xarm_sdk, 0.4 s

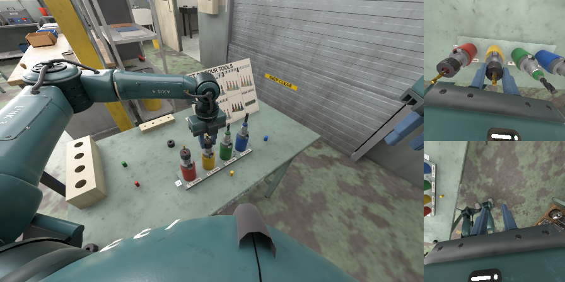R 393 -323 1104, 0 0 -100, -12 -99 1, 31. L 463 106 931, 1 0 -100, 62 -79 0, 33. Base. Head 12 46. Camera 108 16 1319, 68 14 -72, 21 -98 0
right.set_servo_cartesian([392.9, -322.9, 1103.5, 179.7, 0.1, -6.8])
right.set_gripper_position(237)
left.set_servo_cartesian([463.4, 106.2, 930.9, 179.9, -0.5, 38.1])
left.set_gripper_position(257)
base.move(0.0, 0.0, 0.0)
head.move(11.9, 45.9)

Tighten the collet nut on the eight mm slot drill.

right.set_servo_cartesian([393.3, -322.7, 1103.7, 179.7, 0.1, -6.9])
left.set_servo_cartesian([464.1, 107.5, 929.8, 180.4, -0.4, -6.8])
left.set_gripper_position(188)
base.move(0.1, 0.0, 0.0)
head.move(11.8, 45.8)
